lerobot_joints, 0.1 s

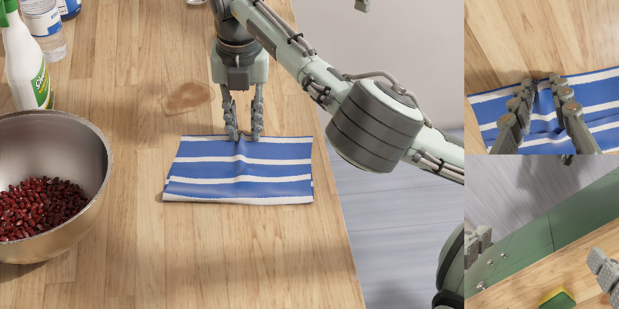R joints 126 13 -87 77 123 -107 70, 481 19 1060, 0 0 -100, 0 100 0, 116. L joints -33 137 36 90 128 -84 152, 547 311 931, 0 0 -100, -81 -59 0, 22. Torso joints 230. Camera -78 1001 1771, 50 -52 -69, -76 -65 -6
{"right_j1.pos": 126.2, "right_j2.pos": 13.4, "right_j3.pos": -87.0, "right_j4.pos": 77.3, "right_j5.pos": 123.1, "right_j6.pos": -107.5, "right_j7.pos": 70.1, "right_grip.pos": 100, "left_j1.pos": -33.0, "left_j2.pos": 137.1, "left_j3.pos": 36.0, "left_j4.pos": 90.3, "left_j5.pos": 128.2, "left_j6.pos": -83.9, "left_j7.pos": 152.1, "left_grip.pos": 19, "t1.pos": 229.7}

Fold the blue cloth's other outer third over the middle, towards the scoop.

{"right_j1.pos": 126.2, "right_j2.pos": 13.5, "right_j3.pos": -87.0, "right_j4.pos": 77.4, "right_j5.pos": 123.1, "right_j6.pos": -107.5, "right_j7.pos": 70.1, "right_grip.pos": 100, "left_j1.pos": -32.7, "left_j2.pos": 137.3, "left_j3.pos": 36.2, "left_j4.pos": 89.8, "left_j5.pos": 128.6, "left_j6.pos": -84.7, "left_j7.pos": 151.8, "left_grip.pos": 19, "t1.pos": 229.6}
